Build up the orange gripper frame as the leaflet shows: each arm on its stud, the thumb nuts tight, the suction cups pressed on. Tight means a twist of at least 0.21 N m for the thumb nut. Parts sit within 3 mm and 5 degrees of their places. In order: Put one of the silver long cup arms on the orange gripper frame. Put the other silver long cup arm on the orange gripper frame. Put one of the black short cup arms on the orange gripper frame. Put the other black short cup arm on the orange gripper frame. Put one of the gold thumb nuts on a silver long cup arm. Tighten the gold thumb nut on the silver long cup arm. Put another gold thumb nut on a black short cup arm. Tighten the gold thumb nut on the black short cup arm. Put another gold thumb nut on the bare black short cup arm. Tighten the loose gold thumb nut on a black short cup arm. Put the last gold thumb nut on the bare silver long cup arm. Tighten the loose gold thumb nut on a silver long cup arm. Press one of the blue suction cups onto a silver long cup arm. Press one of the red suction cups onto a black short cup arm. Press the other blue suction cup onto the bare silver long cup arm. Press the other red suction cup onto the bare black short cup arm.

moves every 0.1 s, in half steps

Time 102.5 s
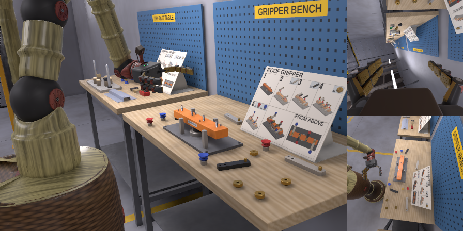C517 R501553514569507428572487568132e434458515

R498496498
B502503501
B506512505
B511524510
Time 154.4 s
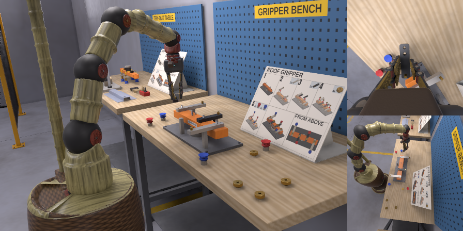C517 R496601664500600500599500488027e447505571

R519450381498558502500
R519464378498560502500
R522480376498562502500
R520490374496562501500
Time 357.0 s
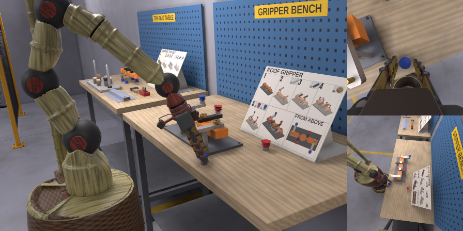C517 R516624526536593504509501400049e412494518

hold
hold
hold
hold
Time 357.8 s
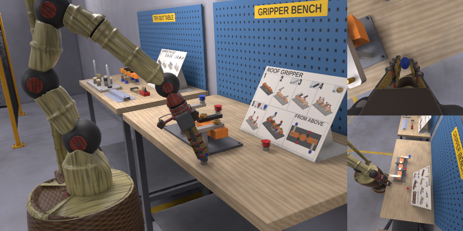C517 R516624526536593504509501400026e412494518

R498494498
R498488498
R500478498
R500464500500500500495
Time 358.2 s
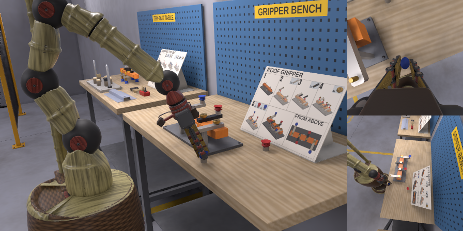C517 R517621526536593504509501400025e410493518

R498454500
R498450498
R498456498
R500468498
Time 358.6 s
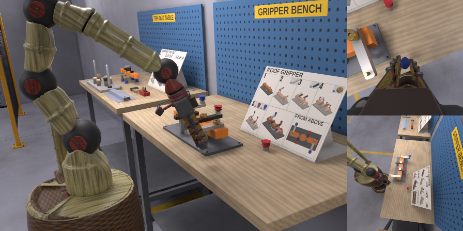C517 R516612526536593504509501400025e404493517

R500480498
hold
hold
hold
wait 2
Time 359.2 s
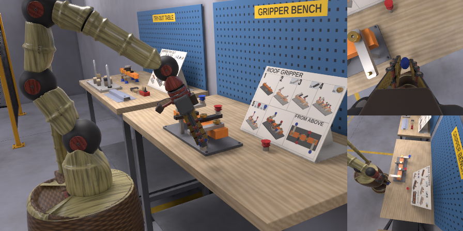C517 R516610526536593504509501400025e403493517

R497486504
R494470513500496498500
R489450530500490500500
R482438548500486500500
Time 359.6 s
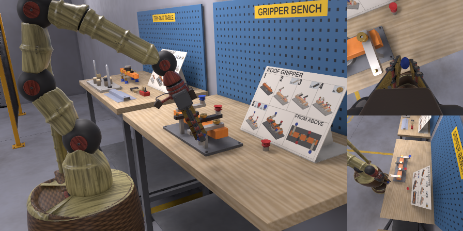C517 R515604530536593505512501401025e398493516

R477438563500480500500
R473446570502478502500
R476462565504478503500
R480480555504482503500
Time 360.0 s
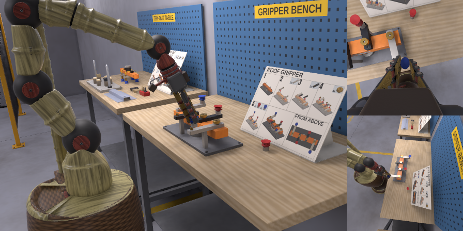C517 R510593544535593510526500404025e392493512

R485494538502486500500
R490500523502492500500
R494500509
R498498502502498500500
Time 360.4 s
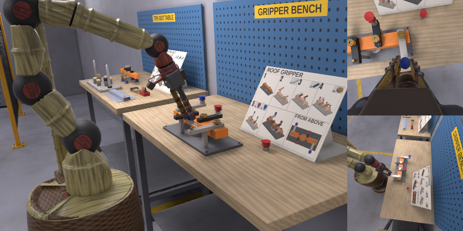C517 R508593550534593513532501405028e393493510

hold
hold
R498504498
R498508498
